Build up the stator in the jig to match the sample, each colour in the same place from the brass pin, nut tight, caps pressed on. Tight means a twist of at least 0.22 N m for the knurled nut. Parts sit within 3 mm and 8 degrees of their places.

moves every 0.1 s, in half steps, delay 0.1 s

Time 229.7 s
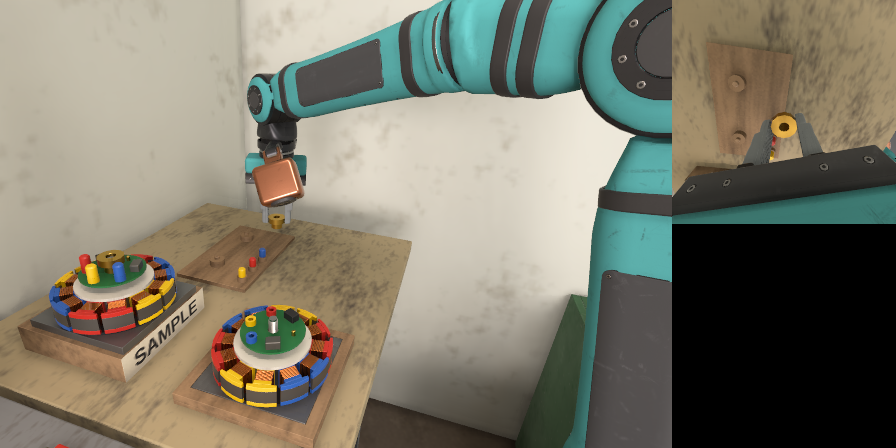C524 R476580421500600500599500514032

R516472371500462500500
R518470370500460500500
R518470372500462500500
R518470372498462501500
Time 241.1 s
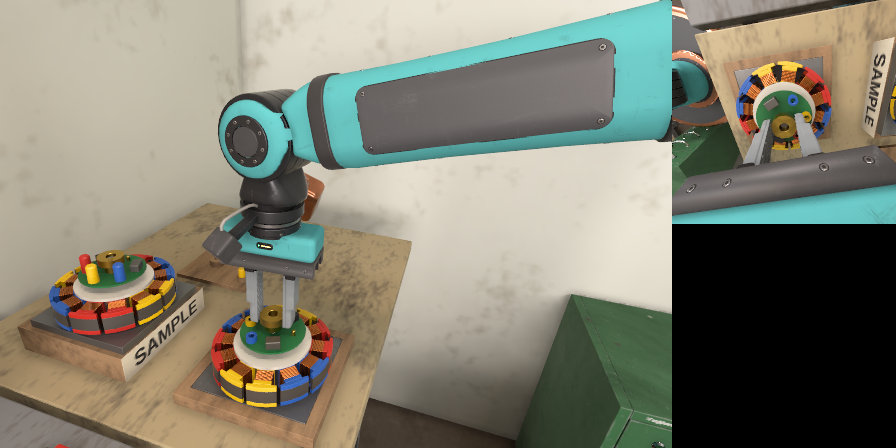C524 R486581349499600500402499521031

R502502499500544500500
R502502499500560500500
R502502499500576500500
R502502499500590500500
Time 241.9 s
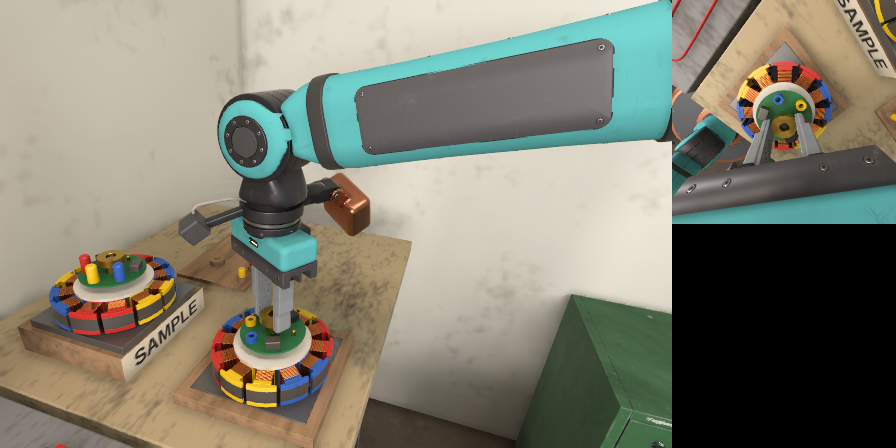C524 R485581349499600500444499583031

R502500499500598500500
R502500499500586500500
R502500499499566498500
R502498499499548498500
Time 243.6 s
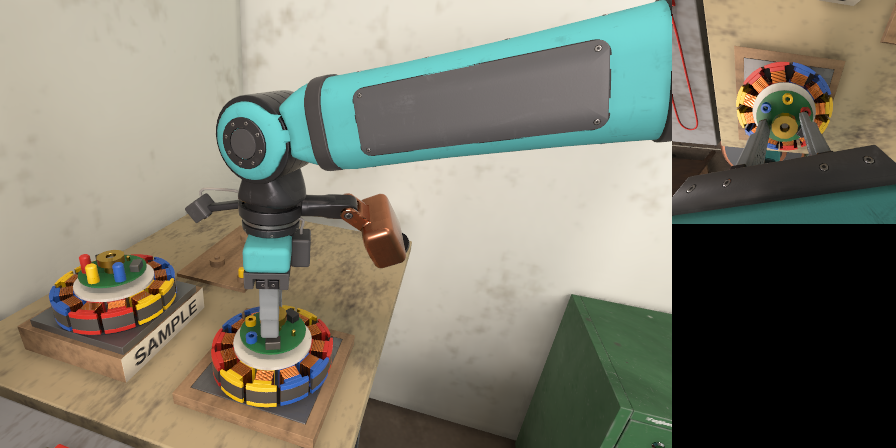C524 R485581349500600500483500598043

R502498499500370500500
R504498499500364500500
R504498499500362500500
R504496499501362502500
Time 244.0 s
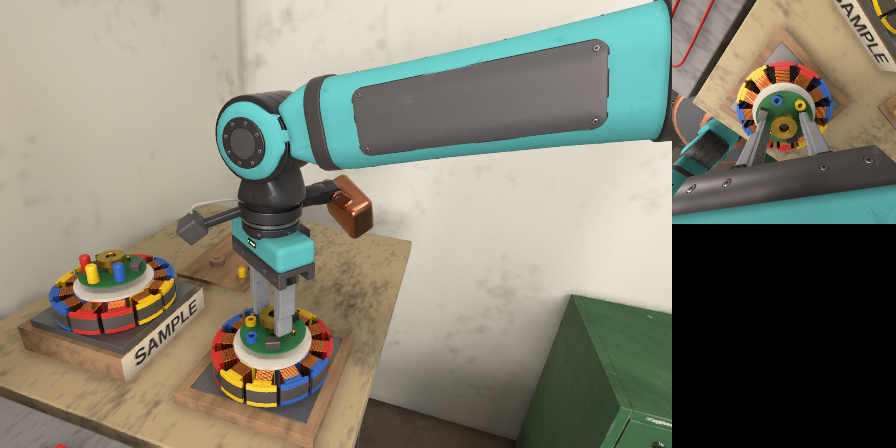C524 R485581349500600500423500564043

R502496499501362502500
R502496499501362502500
R502498499500362500500
R504498499500362500500
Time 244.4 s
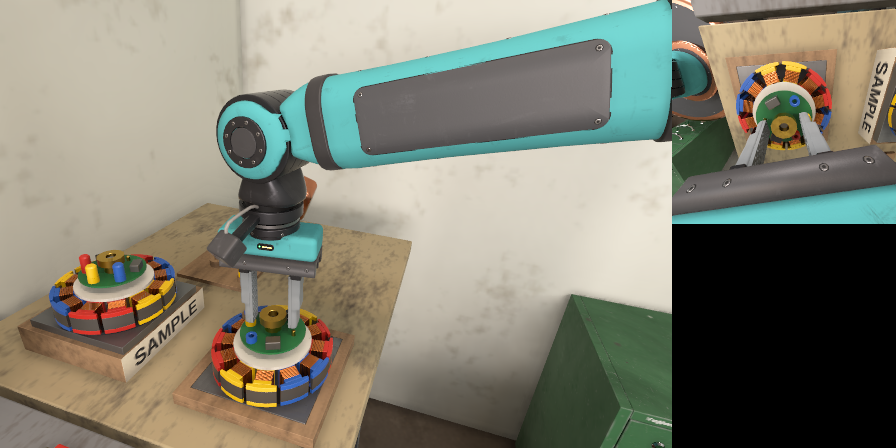C524 R486581349500600500400500495043

R504498499500364500500
R504498500499364503500
R503498501498364501500
R503498501498362501500
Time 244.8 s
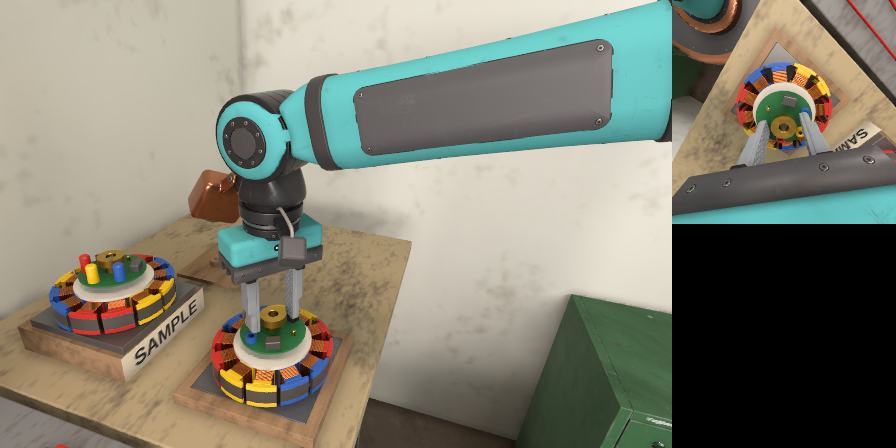C524 R486581349500600500437500422043

R503498501500362500500
R503498501500362500500
R503498501498362501500
R500498500498362501500
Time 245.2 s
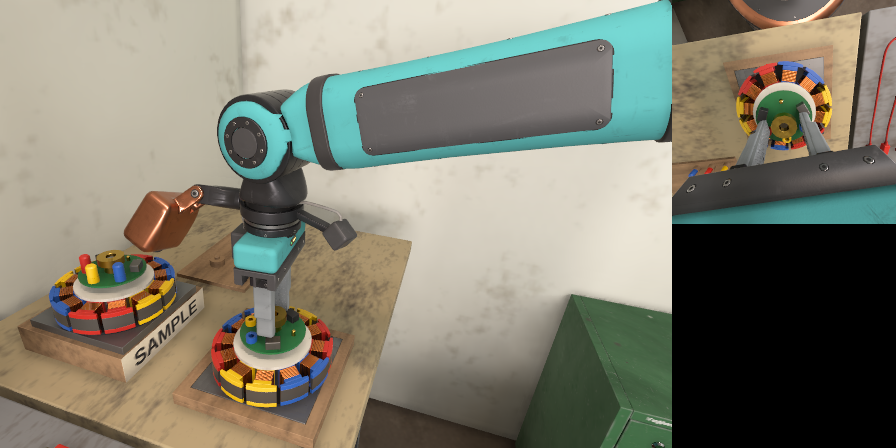C524 R486581350501600500507500400043

R500498500498362501500
R500498500500362500500
R502498499500362500500
R502498499500362500500
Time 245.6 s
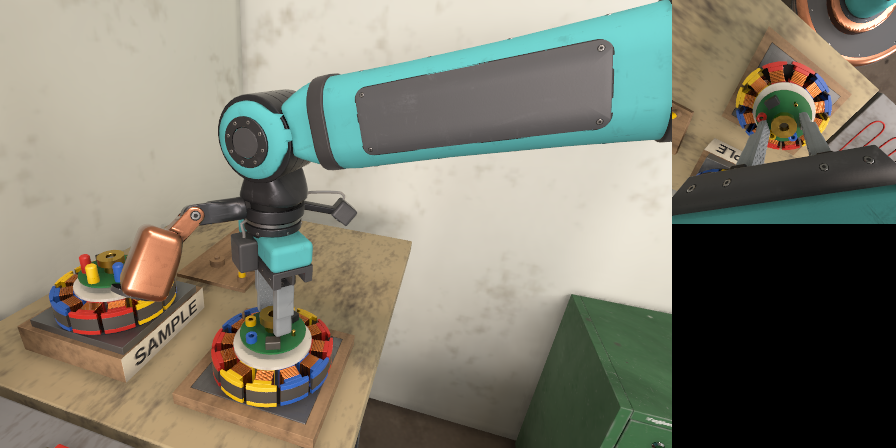C524 R486581350501600500567500426043

R500498500500364500500
R500498500499364498500
R500498500499362498500
R500498500499364498500
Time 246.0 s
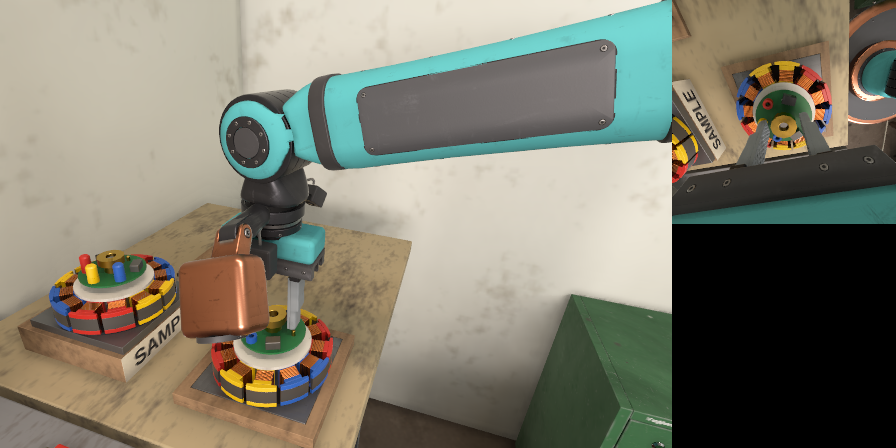C524 R485581350500600500600500500043

R500498500500374500500
R502498499500390500500
R502498499500414500500
R501498497500436500500
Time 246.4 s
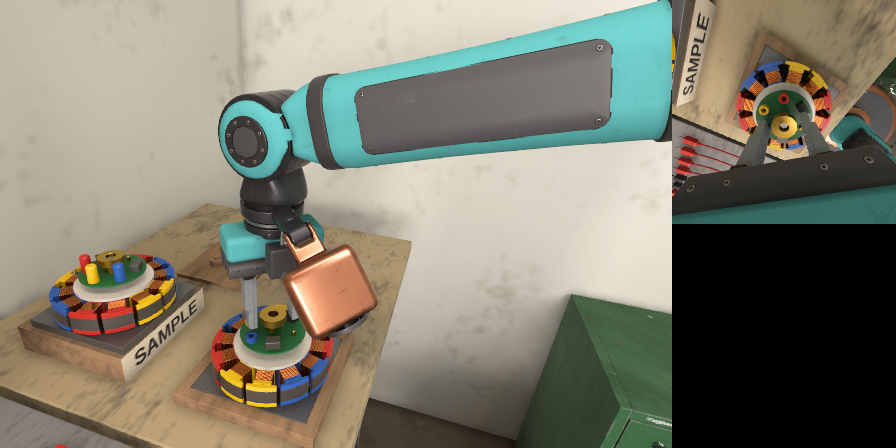C524 R485581350500600500584500555043

R501498497500458500500
R499498498500474500500
hold
R502498499500494500500
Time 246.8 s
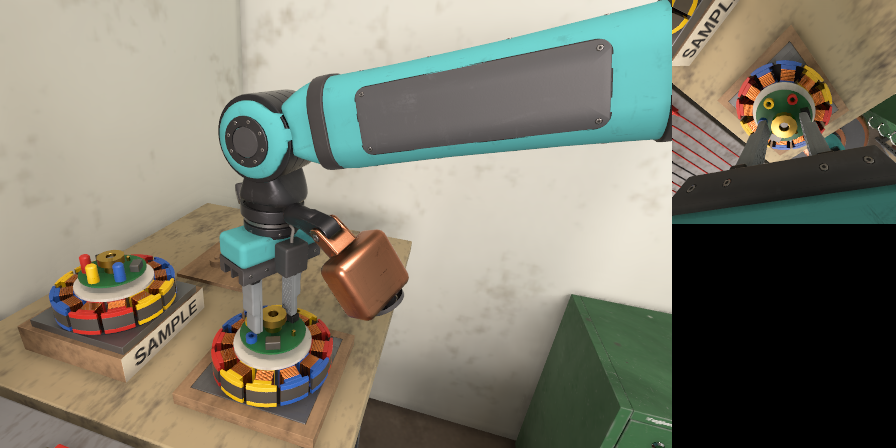C524 R485581350500600500568500573043

hold
R502498499500500500460
R502498499500500500460
R502498499500500500468
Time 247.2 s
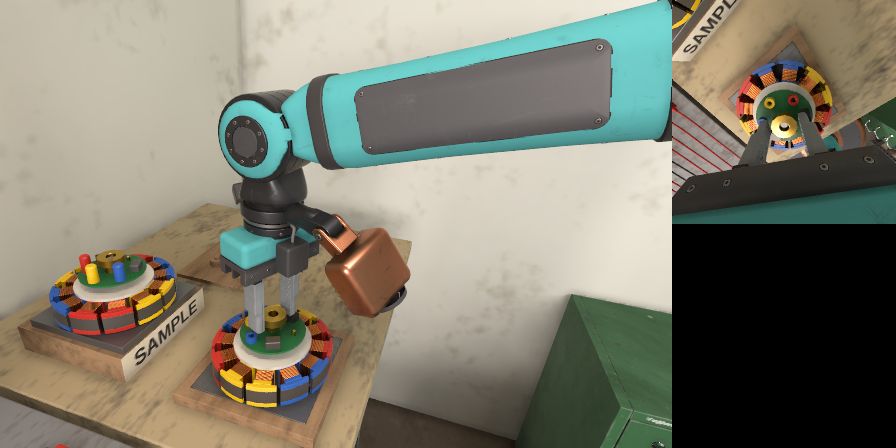C524 R485581350500600500567500574032

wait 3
R502498499500512500500
R502498499500526500500
R502498499500546500500
R502498499500564500500
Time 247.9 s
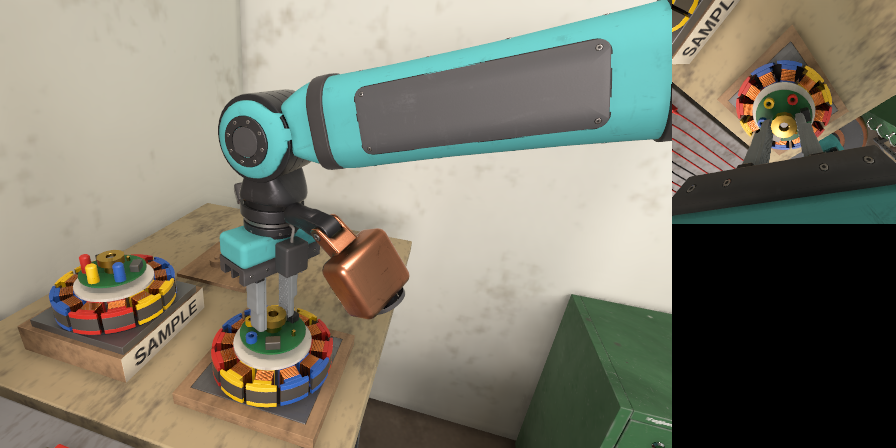C524 R485581350500600500575500567032

R503498501500584500500
R503498501500598500500
R503498501500608500500
R502498499500612500500
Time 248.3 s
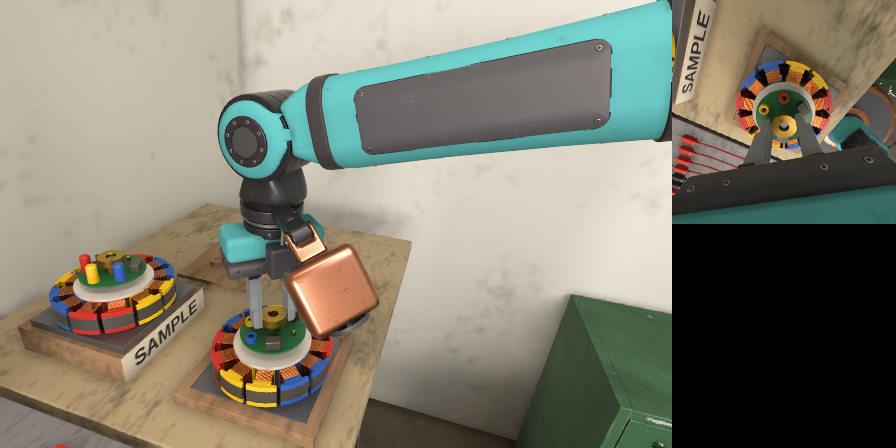C524 R485581350501600500595499531031

R502498499500614500500
R502498499500616500500
R502498499500616500500
R504498499500616500500
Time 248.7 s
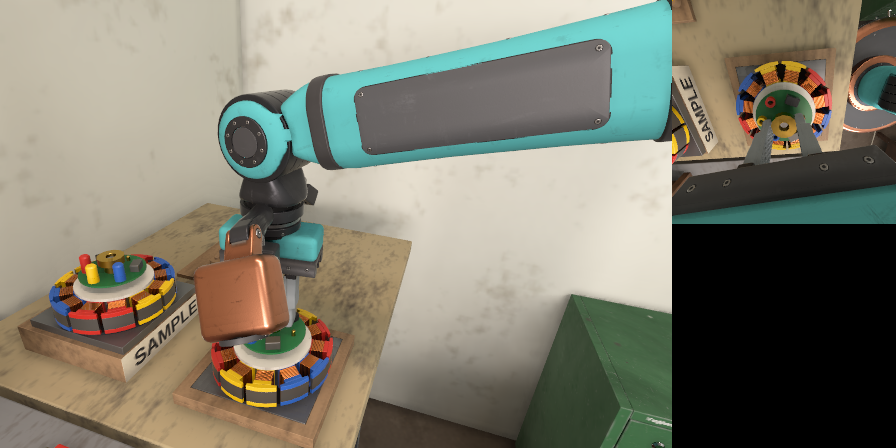C524 R486581350501600500595499470031

R504498499500614500500
R504498499500614500500
R504498499500614500500
R504498499500614500500
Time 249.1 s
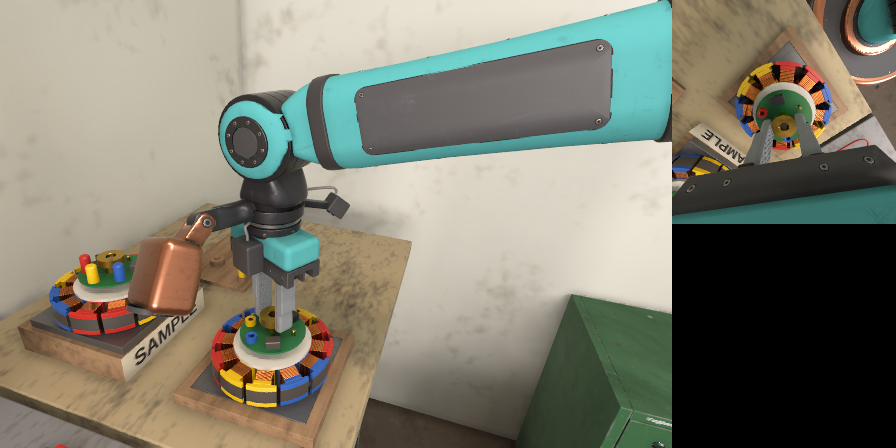C524 R486581350500600499560499420031

R504498499500614500500
R504498499500616500500
R504498499500616500500
R504498499500616500500
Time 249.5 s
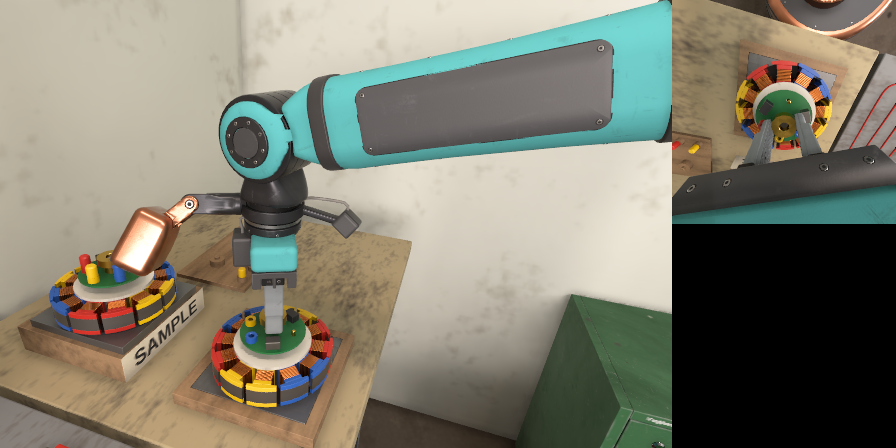C524 R486581350500600499501499400031

R501498497500614500500
R501498497500614500500
R501498497500614500500
R501498497500614500500
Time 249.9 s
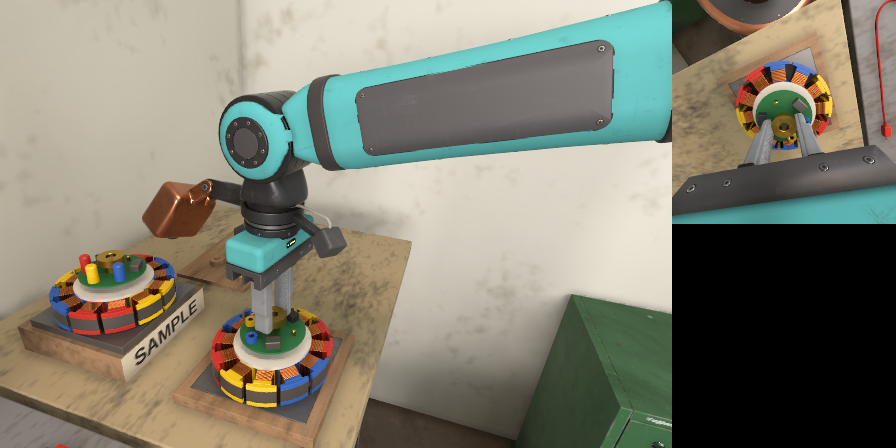C524 R486581350500600499436499423031

R501498497500614500500
R501498497500616500500
R501498497500616500500
R501498497500616500500
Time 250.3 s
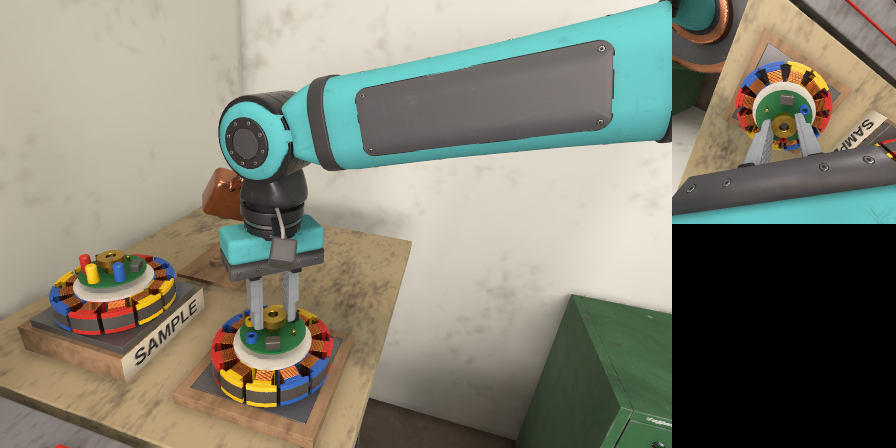C524 R486581349499600500403499475031

R501498497500614500500
R501498497500614500500
R501498497500614500500
R499498498500614500500
